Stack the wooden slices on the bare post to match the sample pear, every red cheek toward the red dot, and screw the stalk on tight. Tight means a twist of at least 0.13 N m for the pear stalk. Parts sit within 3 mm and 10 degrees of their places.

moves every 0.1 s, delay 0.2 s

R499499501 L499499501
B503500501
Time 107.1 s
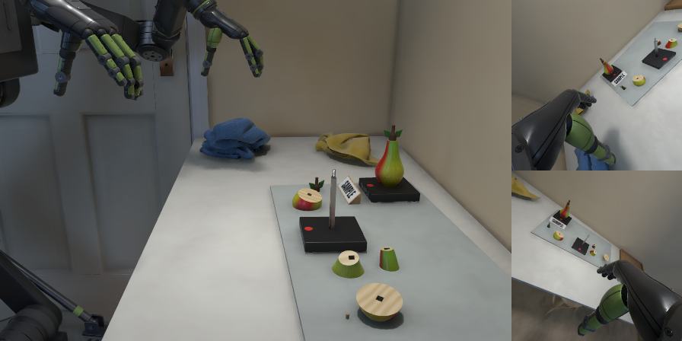C519 R440528424500600500599500486096t515488623i521606624m504606625r487607622l472604602e362454379 L484534518500600500401500514096t515512623i521394624m504394625r487393622l472396602e429522583

B510499502
B519498504
B529498506
B538497509
B545497510
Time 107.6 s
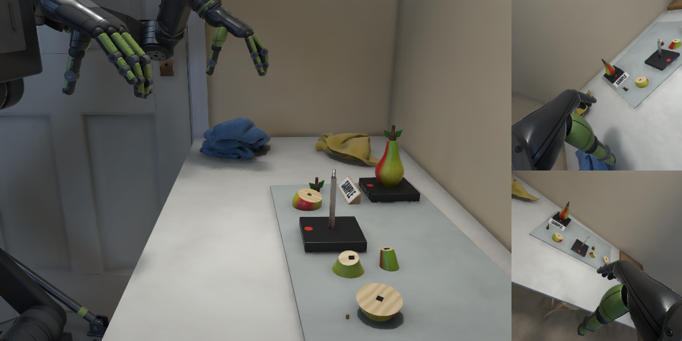C519 R446528424500600500599500487096t515488623i521606624m504606625r487607622l472604602e367454378 L489534519500600500401500513096t515512623i521394624m504394625r487393622l472396602e433522582

R502500500 B551496511
B554496512
B556496513
B555496512
B554496512
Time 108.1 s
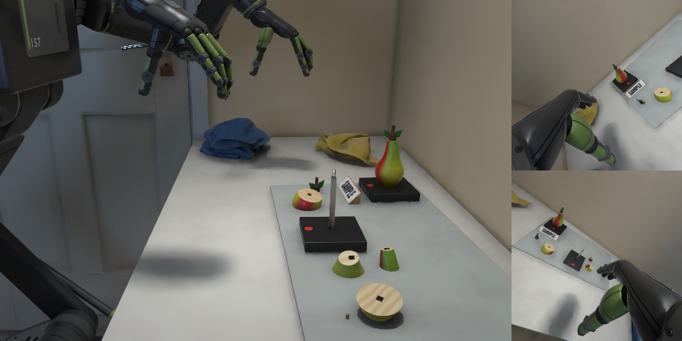C519 R476529423500600500600500491096t515488623i521606624m504606625r487607622l472604602e397454374 L515534519500600500400500509096t515512623i521394624m504394625r487393622l472396602e454522581

B551496511
B546497510
B539497509
B530498507
B520498505
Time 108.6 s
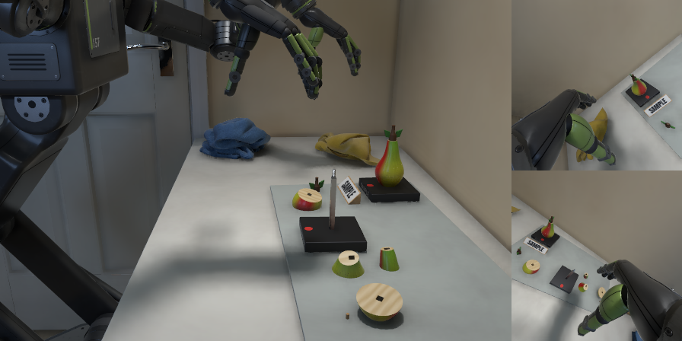C519 R504529422500600500600500495096t515488623i521606624m504606625r487607622l472604602e429454370 L539535520500600500400500505096t515512623i521394624m504394625r487393622l472396602e478522580

B511499502
hold
hold
hold
hold
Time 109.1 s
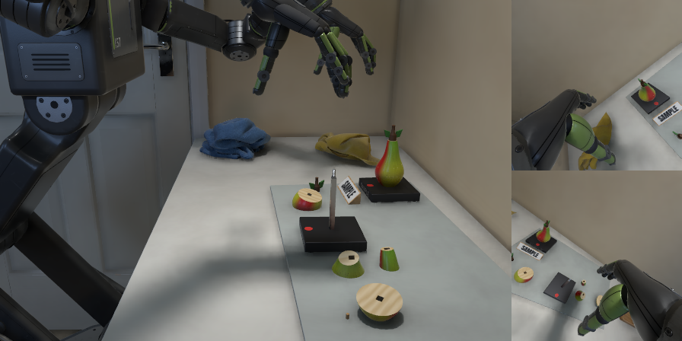C519 R514528423500600500600500496096t515488623i521606624m504606625r487607622l472604602e441454369 L548534521500600500400500504096t515512623i521394624m504394625r487393622l472396602e487522580

hold
Rm500499500
Ri498500500m500485500r500492501l500499501
Ri496500500m500453485r500462496l502480507
Ri495500500m501446465r502438471l505448498
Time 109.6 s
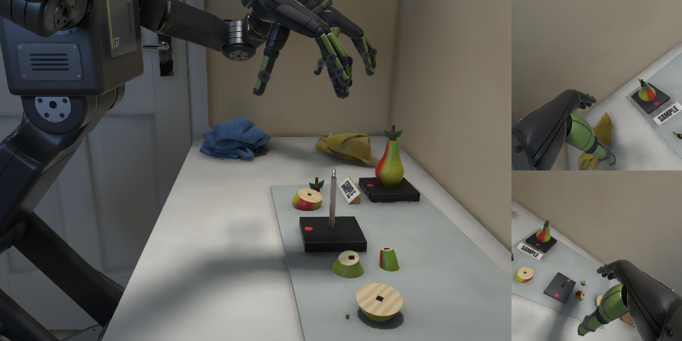C519 R514529423500600500600500496096t515488623i521606624m504605625r487606622l472604602e441454370 L548534521500600500400500504096t515512623i521394624m504394625r487393622l472396602e487522580

Rm502461454r503448450l507439471
Ri498500500m502484466r503476452l505461452
Rl502488465
Rl500501484
hold
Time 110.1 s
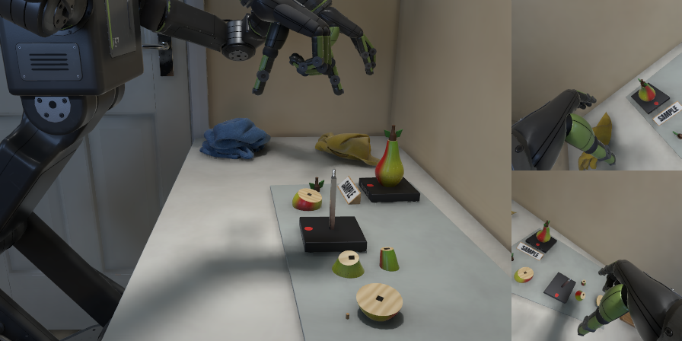C519 R514528423500600500600500496072t515488623i516605624m506544577r490540570l479538569e441454370 L548534521500600500400500504096t515512623i521394624m504394625r487393622l472396602e487522580

Rm500500499l500501497
R499498497500501499500
R501496491500504499500
R502494484500506498500
R503493478500508498500e488502495
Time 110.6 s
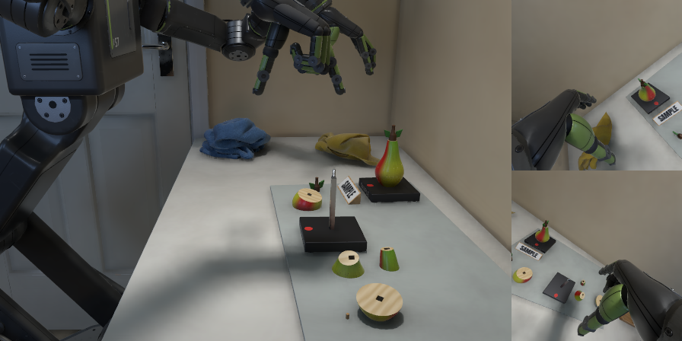C519 R514528422500600500600500495072t515488623i515606624m506544574r490540566l478539560e441454369 L548534521500600500400500504096t515512623i521394624m504394625r487393622l472396602e487522580

R503493472500511497500e486502495
R502492467501513497500e483505493
R501491462501515496500e480508491
R500492457502516496500e479511490
R498494455503517496500e479513489
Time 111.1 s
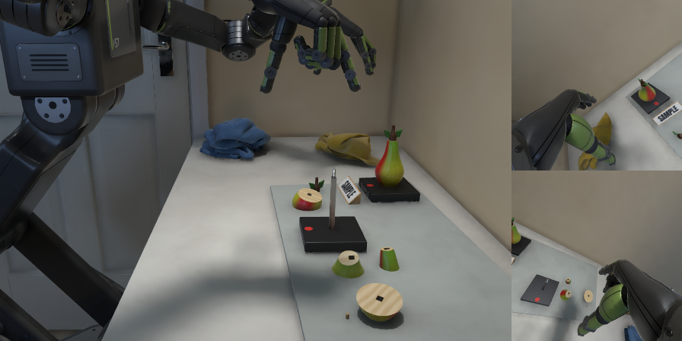C519 R516525409505600501598496478072t515488623i515606624m506544574r490540566l478539560e434456366 L548534521500600500400500504096t515512623i521394624m504394625r487393622l472396602e487522580

R495497454503519496500e479516489
R493500454504520497500e480520490
R492504455505520497500e481525490
R491509459506519498500e484527490
R491514463507518499500e488529491
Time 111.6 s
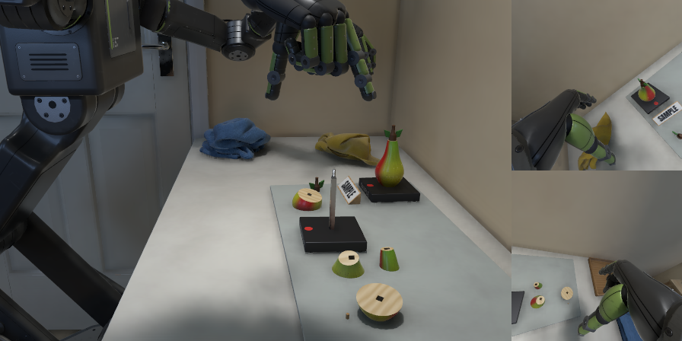C519 R515524382513599505582492444072t515488623i515606624m506544574r490540566l478539560e421465359 L548534521500600500400500504096t515512623i521394624m504394625r487393622l472396602e487522580

R492518468507518499500e492532492
R494522475507517500500e496535492
R497524483507515501500e502536494
R501526490507513501500e507536495
R504528497507511502500
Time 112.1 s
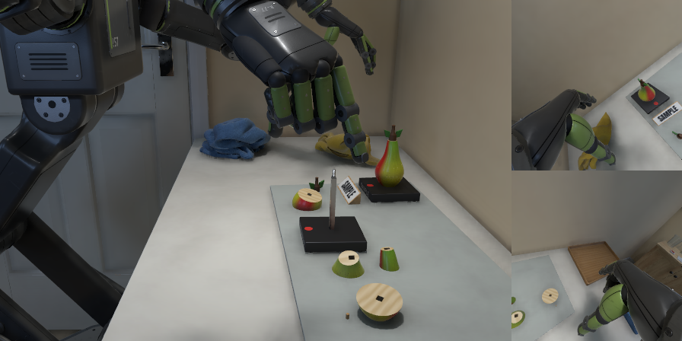C519 R513533365518597514559501419072t515488623i515606624m506544574r490540566l478539560e415482354 L548534521500600500400500504096t515512623i521394624m504394625r487393622l472396602e487521580

R509524502505509502500e517532499
R511524507504507503500e522531501
R515519512503506503500e525523502
R517515516501504503500e529518504
R518511517500503503500e531514506
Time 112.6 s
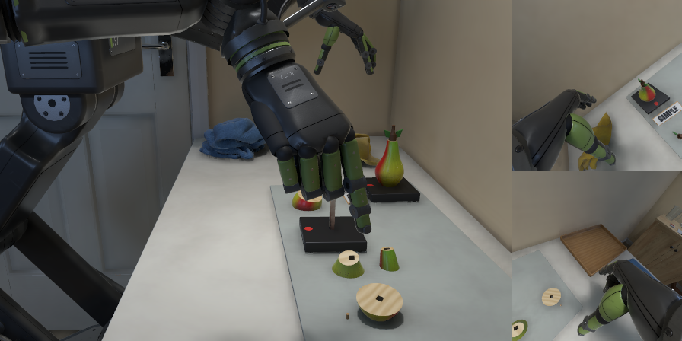C519 R516547364517596522545512411072t515488623i515606624m506544574r490540566l478539560e422500354 L548534521500600500400500504096t515512623i521394624m504394625r487393622l472396602e486521580

R519507518499503502500e530510507
R519503517497502501500e530505507
R518500516495501501500e529502508
R516496515495501501500e527500508
R515494513495501501500e525496508
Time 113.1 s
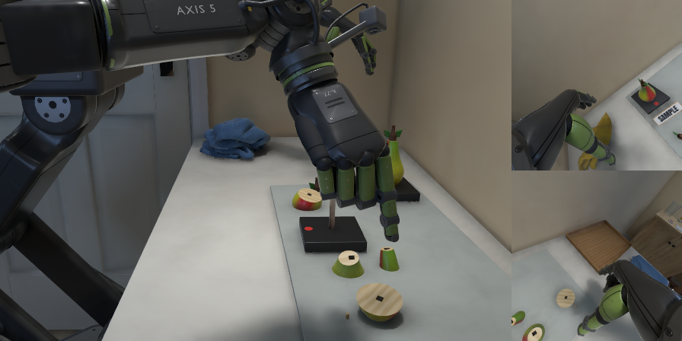C519 R526553373514597520539513409072t515488623i515606624m506544574r490540566l478539560e438506357 L548534521500600500400500504096t515512623i521394624m504394625r487393622l472396602e487522580

R513494511495500501500e522496508
R512491509495500500500e518494507
R510492508495501499500e516494507
R508493506496501499500e514495506
R505493504497500499500e509496504
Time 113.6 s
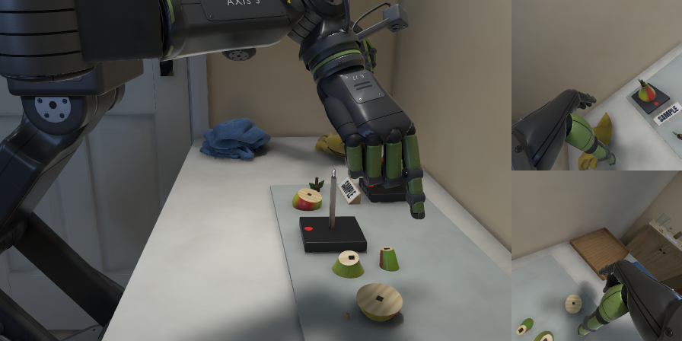C519 R535550379513599510537504407072t515488623i515606624m506544574r490540566l478539560e450504361 L548534521500600500400500504096t515512623i521394624m504394625r487393622l472396602e487522580

R502495503498500500500e506499503
R501496502e504498502
R500499501499500500500
hold
hold
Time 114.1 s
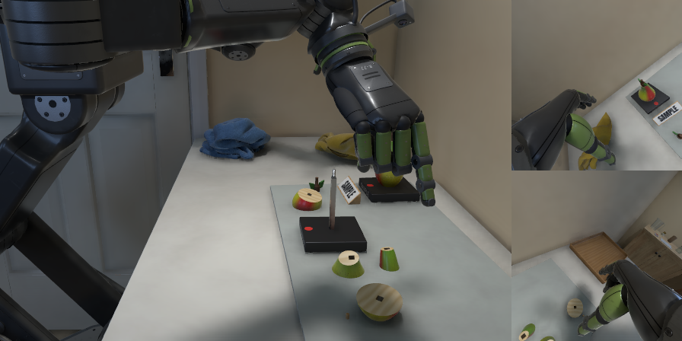C519 R538548380514599506537501407072t515488623i515606624m506544574r490540566l478539560e454502363 L548534521500600500400500504096t515512623i521394624m504394625r487393622l472396602e486521580

hold
hold
R498498502
R498497502
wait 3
R498511501502507499500t500509502i500491502
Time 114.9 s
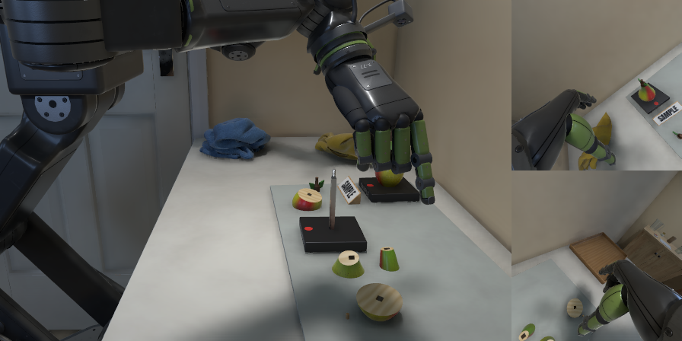C519 R538548380514599505537500407072t515488623i515606624m506544574r490540566l478539560e455502363 L548534521500600500400500504096t515512623i521394624m504394625r487393622l472396602e486521580

R498523501504515498500t500512502i500489502
R498529501505521497500t500513501i500491501
R499530501505525495500t500503500 L499499501
R498531501505527494500t500502499i500497499
R497530500505527494500t500502500i500497500
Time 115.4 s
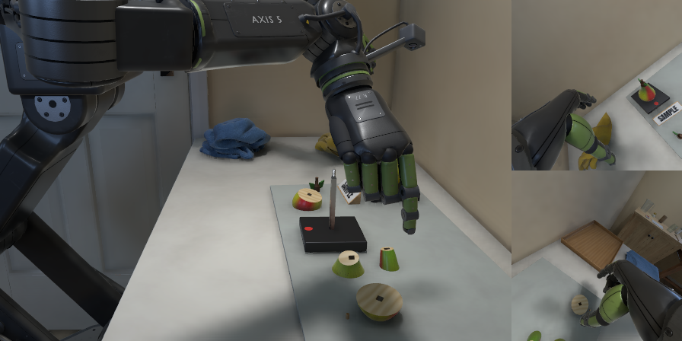C519 R537558381519598508514505401053t515501625i515594626m506544574r490540566l478539560e457506365 L548534521500600500400500504096t515512623i521394624m504394625r487393622l472396602e486521580

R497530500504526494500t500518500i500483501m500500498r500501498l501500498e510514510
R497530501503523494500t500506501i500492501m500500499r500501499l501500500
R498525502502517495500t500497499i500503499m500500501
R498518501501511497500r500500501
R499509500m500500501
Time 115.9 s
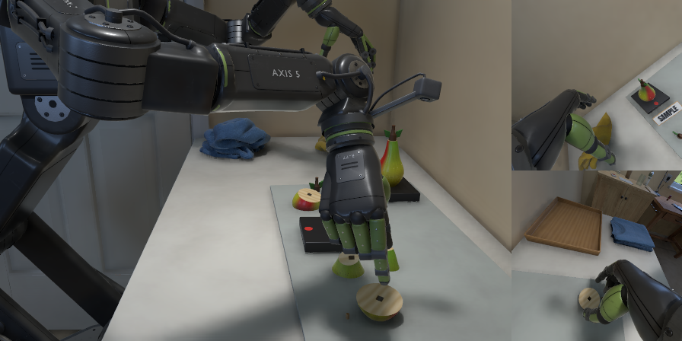C519 R537575380532595503469514406038t515510625i515582626m506544573r490540565l479539559e462514370 L548534521500600500400500504096t515512623i521394624m504394625r487393622l472396602e486521580

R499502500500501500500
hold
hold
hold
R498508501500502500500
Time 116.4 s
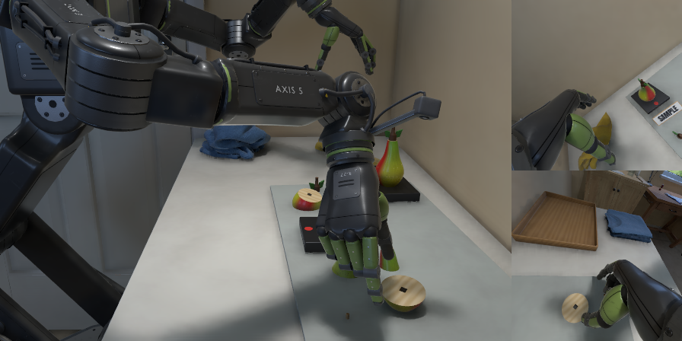C519 R537579380534594502462515409049t515503624i515590625m506544574r490540566l479539560e463517371 L548534521500600500400500504096t515512623i521394624m504394625r487393622l472396602e486521580

R498518501500503500500
R498520500
R499515500
R499509501
hold
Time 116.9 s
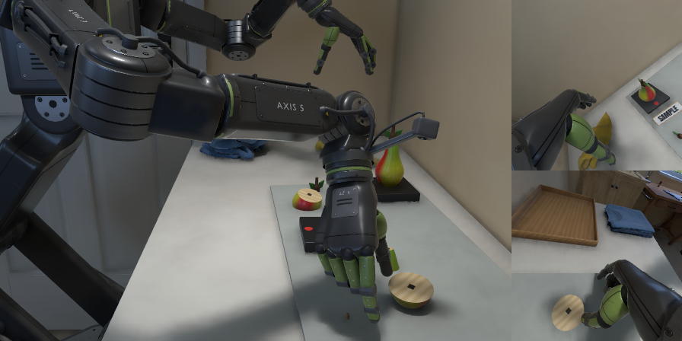C519 R537586380534594501460515410049t515503624i515590625m506544574r490540566l479539560e463520373 L548534521500600500400500504096t515512623i521394624m504394625r487393622l472396602e486521580

R499499500
hold
hold
hold
Rt500501501
hold
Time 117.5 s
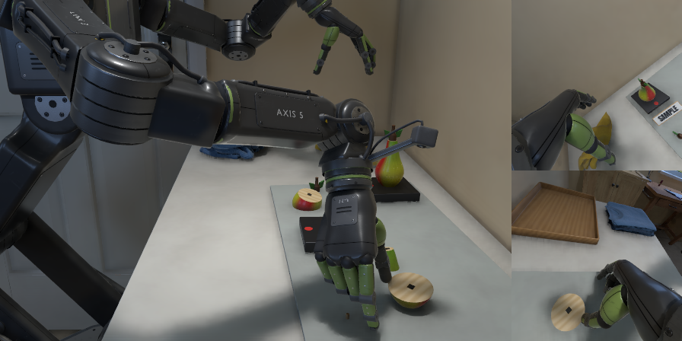C519 R537588380534594501460515410049t515502624i515590625m506544574r490540566l479539560e463521373 L548534521500600500400500504096t515512623i521394624m504394625r487393622l472396602e486521580

R499499500
hold
hold
R500491500
R500482500
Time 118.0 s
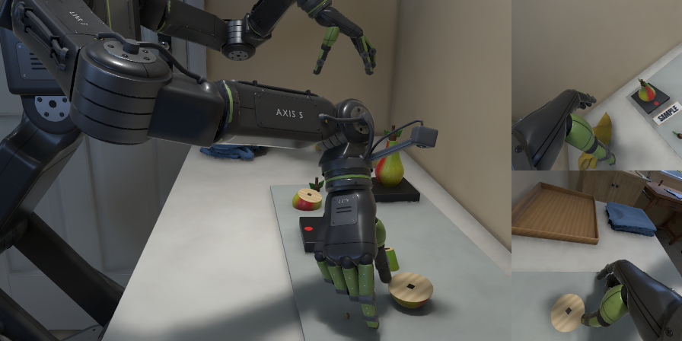C519 R537588380534594501460515410050t515502625i515590625m506544574r490540566l479539560e463521373 L548534521500600500400500504096t515512623i521394624m504394625r487393622l472396602e486521580

R499477501e501489496
R499479501
R499487501
R499495500
R499498500
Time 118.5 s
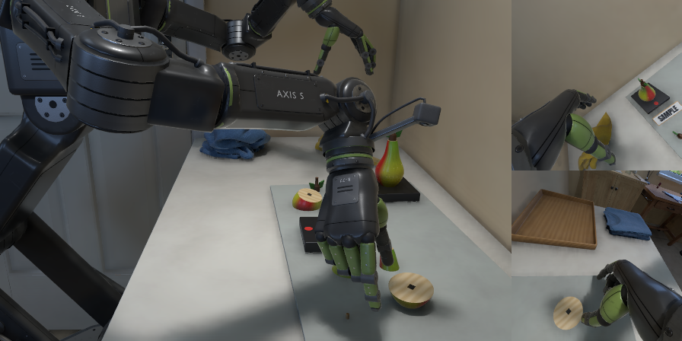C519 R537580380534594501460515410049t515503625i515590625m506544574r490540566l479539560e463518372 L548534521500600500400500504096t515512623i521394624m504394625r487393622l472396602e486521580

hold
R501498502
R508498506500501500500
R515499510500502500500
R519499512500503499500
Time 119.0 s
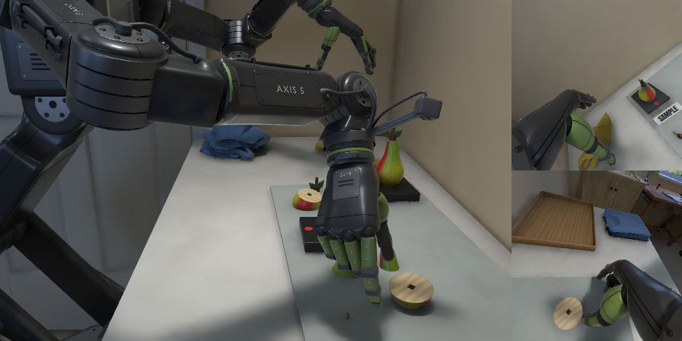C519 R537579380534594501460515410049t515503625i515590625m506544574r490540566l479539560e463517372 L548534521500600500400500504096t515512623i521394624m504394625r487393622l472396602e486521580

R520499513500503499500
R517498511500502500500
R512498509500501500500
R506498505
hold
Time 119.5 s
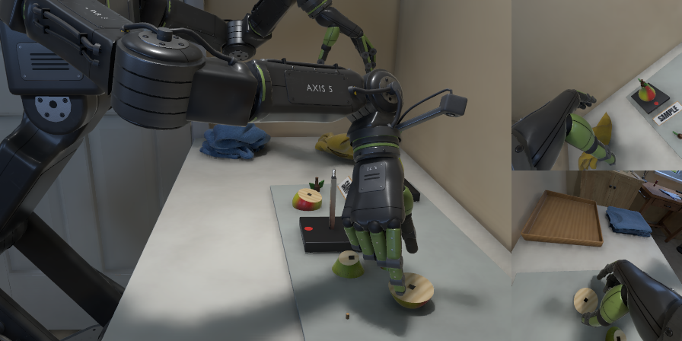C519 R546579386534594500456515411049t515503625i515590625m506544574r490540566l479539560e472519380 L548534521500600500400500504096t515512623i521394624m504394625r487393622l472396602e486521580

hold
hold
R500509500
R502518500
R502520501
R500515501
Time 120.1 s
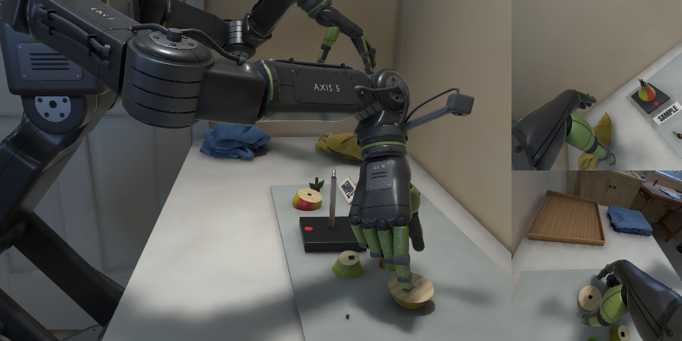C519 R548581387534594500456516412049t515503625i515590625m506544574r490540566l479539560e474520382 L548534521500600500400500504096t515512623i521394624m504394625r487393622l472396602e486521580

R499509501
hold
R499500500
hold
R499499500500501500500
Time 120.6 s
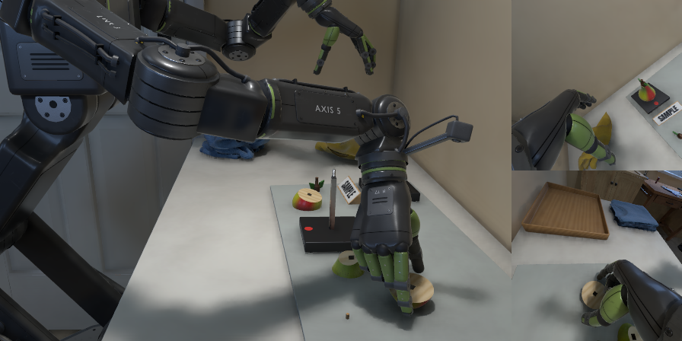C519 R549588387534594500456515412049t515503625i515590625m506544574r490540566l479539560e474523385 L548534521500600500400500504096t515512623i521394624m504394625r487393622l472396602e486521580

hold
hold
R498498500
R497498500
R497499500
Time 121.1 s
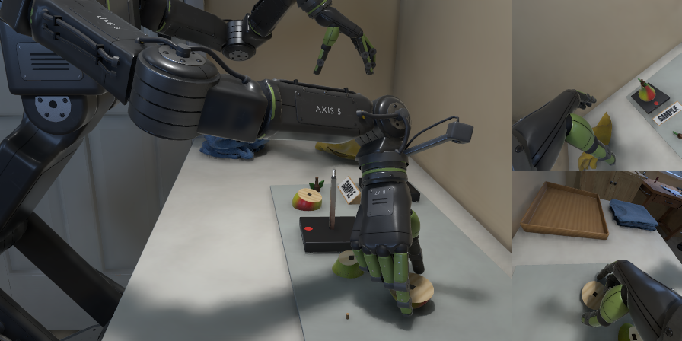C519 R549588387534594499455515412049t515503625i515590625m506544574r490540566l479539560e474523385 L548534521500600500400500504096t515512623i521394624m504394625r487393622l472396602e486521580

R498499500
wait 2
Rt500502499i500493500
hold
Rt500503500i500494501
Rt500505500i500494500
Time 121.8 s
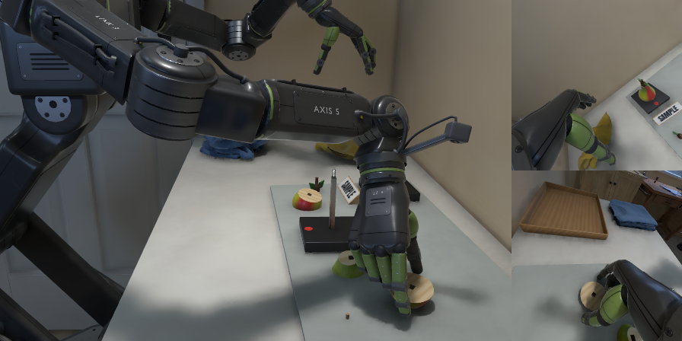C519 R549588387534594499455516412047t515504625i515589625m506544574r490540566l479539560e474523384 L548534521500600500400500504096t515512623i521394624m504394625r487393622l472396602e486521580

Rt500505500
Rt500504500i500495500
Rt500499500i499500500
Rt500504500i500496500m500500499r500500499l500500499
Rt501509500i501491499m500500497r500500497l500500497
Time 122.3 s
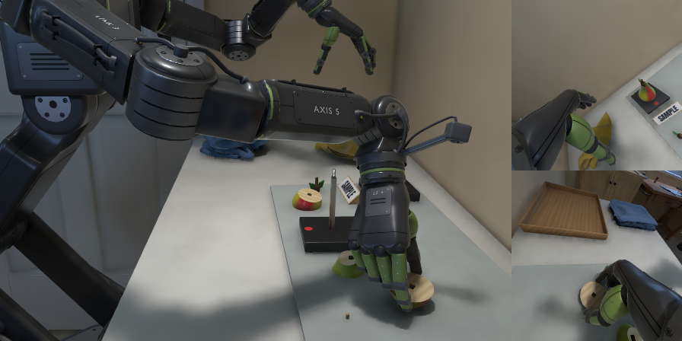C519 R549588387534594499455516412038t515509624i515580625m506544574r490540566l479539560e474523384 L548534521500600500400500504096t515512623i521394624m504394625r487393622l472396602e486521580

Rt500511500i501489499
Rm500500497r500500497l500500497
Rt501512499i501488499m500500497r500500497
Rt501512499m500500497l501501498
Rm500500497r500500497l501501498
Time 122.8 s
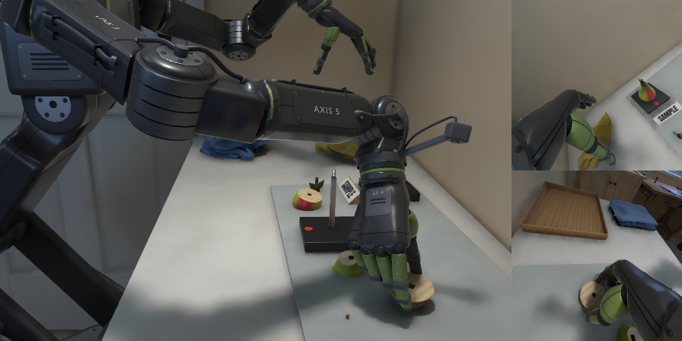C519 R549588387534594499455516412036t515510625i515578625m506544571r491540563l479539557e474523384 L548534521500600500400500504096t515512623i521394624m504394625r487393622l472396602e486521580

hold
R499497501499499500500m500500497r499500497l500500498
R498488502499496500500e499492494
R497479504500491499500m500500497r500501498l500500498
R496477506500481500500
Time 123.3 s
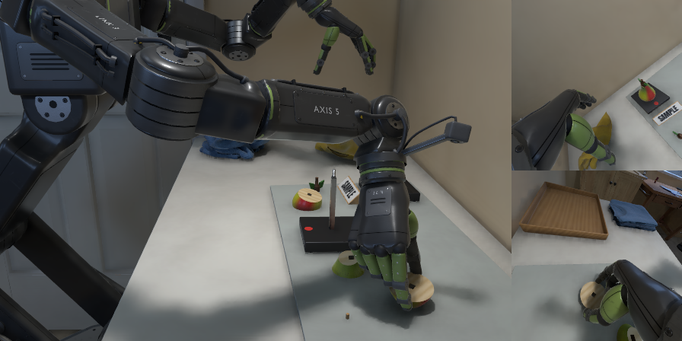C519 R549588387534594499455515412035t515511625i515578626m506544567r491540559l479540554e474523384 L548534521500600500400500504096t515512623i521394624m504394625r487393622l472396602e486521580

R495479509500472500500
R495482510500468500500m500501499r499501499l500501499
R495484511500467500500
R495486512500468500500e482487483
R496487512501468500500r500502499
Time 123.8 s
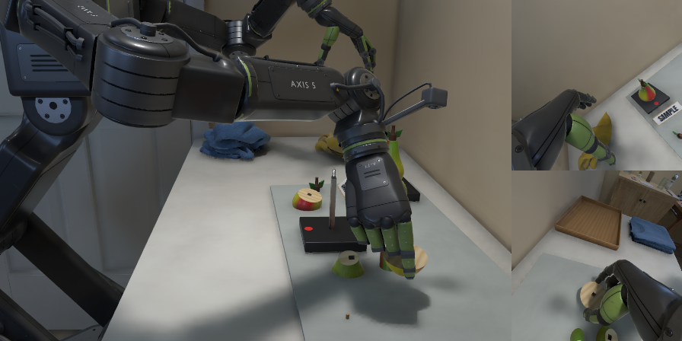C519 R547578391532594512493515401035t515511625i515578626m506544564r490541557l479541551e467517374 L548534521500600500400500504096t515512623i521394624m504394625r487393622l472396602e487522580

R496488512501468500500
R496489512500467500500
R496488511500467500500
R496488511500468500500
R496489511500468500500
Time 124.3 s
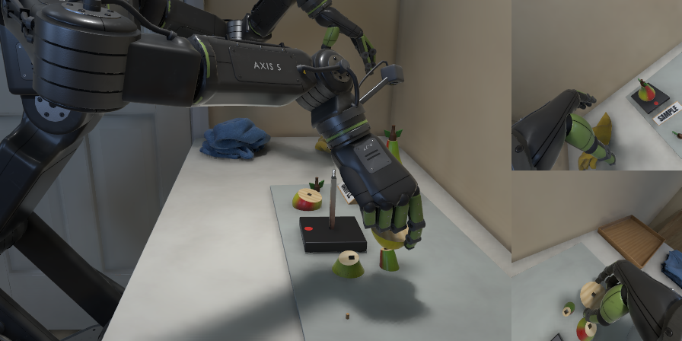C519 R544572398519594528551515415035t515511625i515578626m506545563r490543556l478541551e457511366 L548534521500600500400500504096t515512623i521394624m504394625r487393622l472396602e486521580

R496489512500467500500
R497489511500468500500e496491496
R497490511500468500500
R497490511500467500500
R497489512500467500500
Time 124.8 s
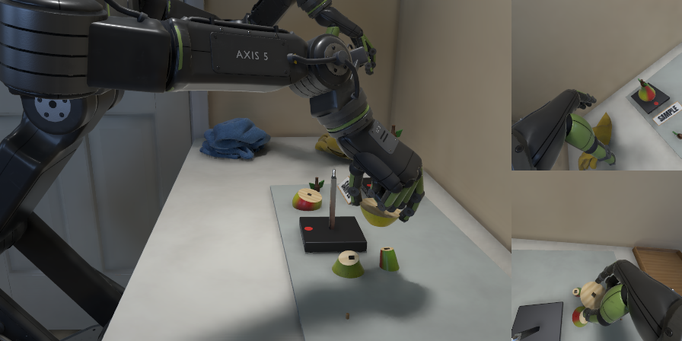C519 R542567404499594534590516460035t515511625i515578626m506545563r490543556l478541551e452507362 L548534521500600500400500504096t515512623i521394624m504394625r487393622l472396602e487522580

R496489513500467499500
R496490513500467500500
R496490513500467500500
R496490513500467500500
R496490513500467500500
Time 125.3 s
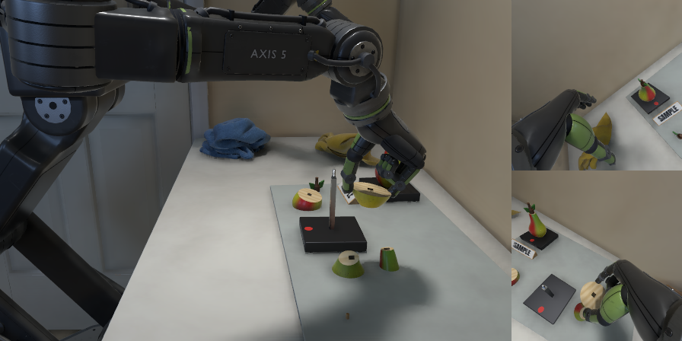C519 R540562409480594527597516519035t515511625i515578626m506545563r490543556l478541551e455507364 L548534521500600500400500504096t515512623i521394624m504394625r487393622l472396602e487522580

R496489514500468500500
R495490515500468500500e524498517
R494491515500467500500e525496519
R494491516500467500500
R494492517500468500500
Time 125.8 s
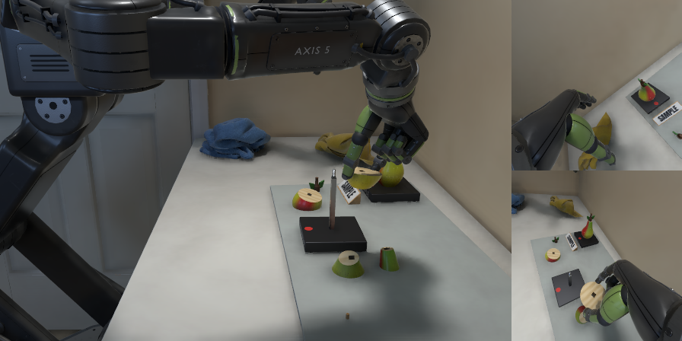C519 R537557416468594511569515571035t515511625i515578626m506545563r490543556l478541551e466508371 L548534521500600500400500504096t515512623i521394624m504394625r487393622l472396602e487522580

R493494518500468499500
R492495520500467499500
R491497521499467500500
R490499522499469500500
R490502521500473500500e516498522
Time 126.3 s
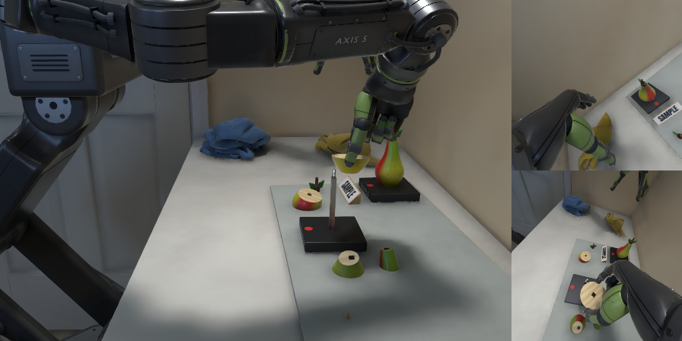C519 R534554424468594491515515598035t515511625i515578626m506545563r490543556l478541551e478507383 L548534521500600500400500504096t515512623i521394624m504394625r487393622l472396602e487522580

R491503519500479500500
R495502512500488500500
hold
R498499500
hold
